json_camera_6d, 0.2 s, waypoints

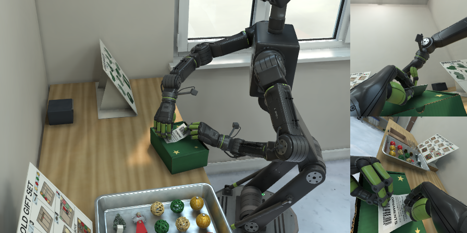R -25 78 1641, 3 89 45, -29 44 -85, 0, tips 15 40 123, 21 56 125, 4 54 124, -13 58 122, -28 60 110. L 50 61 1640, -86 6 51, 43 63 65, 0, tips 14 -39 123, 23 -52 124, 5 -51 125, -10 -43 56, -22 -42 51. Base. Camera 1791, 2 -86 -51
{"right": {"position": [-0.025, 0.078, 1.641], "rotation": [0.955, 0.109, -0.274, -0.294, 0.440, -0.848], "gripper": 0.000, "thumb": [0.015, 0.040, 0.123], "index": [0.021, 0.056, 0.125], "middle": [0.004, 0.054, 0.124], "ring": [-0.013, 0.058, 0.122], "little": [-0.028, 0.060, 0.110]}, "left": {"position": [0.050, 0.061, 1.640], "rotation": [0.281, -0.774, 0.567, 0.428, 0.630, 0.648], "gripper": 0.000, "thumb": [0.014, -0.039, 0.123], "index": [0.023, -0.052, 0.124], "middle": [0.005, -0.051, 0.125], "ring": [-0.010, -0.043, 0.056], "little": [-0.022, -0.042, 0.051]}, "base": [0.000, 0.000, 0.000]}

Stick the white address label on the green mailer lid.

{"right": {"position": [-0.025, 0.085, 1.647], "rotation": [0.955, 0.108, -0.275, -0.294, 0.450, -0.843], "gripper": 0.017, "thumb": [0.015, 0.031, 0.126], "index": [0.021, 0.062, 0.127], "middle": [0.004, 0.064, 0.129], "ring": [-0.013, 0.058, 0.122], "little": [-0.028, 0.060, 0.110]}, "left": {"position": [0.048, 0.060, 1.640], "rotation": [0.252, -0.760, 0.599, 0.494, 0.633, 0.596], "gripper": 0.008, "thumb": [0.015, -0.032, 0.124], "index": [0.023, -0.059, 0.125], "middle": [0.005, -0.058, 0.125], "ring": [-0.011, -0.043, 0.057], "little": [-0.021, -0.041, 0.052]}, "base": [0.000, 0.000, 0.000]}
